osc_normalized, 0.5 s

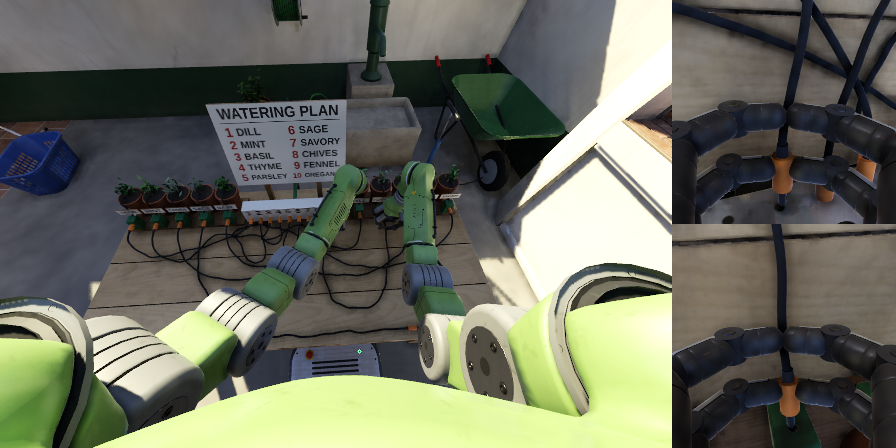R 533 -214 42, -4 21 -98, 4 98 21, 0, tips 19 -7 131, 18 7 132, -18 14 130, -18 -9 131. L 533 5 41, -6 31 -95, 1 95 31, 0, tips 18 8 131, 18 -7 131, -18 -12 129, -18 11 129. Base. Camera 103 -6 764, 53 -3 -85, -6 -100 0

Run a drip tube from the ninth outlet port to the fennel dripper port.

[0.005, 0.000, -0.001, 0.000, 0.000, 0.000, 1.00, 0.000, 0.000, 0.000, 0.000, 0.000, 0.000, 0.000, 0.000, 0.000, 0.000, 0.000, 0.000, 0.012, -0.003, -0.006, 0.000, 0.000, 0.000, 1.00, 0.000, 0.000, 0.000, 0.000, 0.000, 0.000, 0.000, 0.000, 0.000, 0.000, 0.000, 0.000, 0.000, 0.000, 0.000]
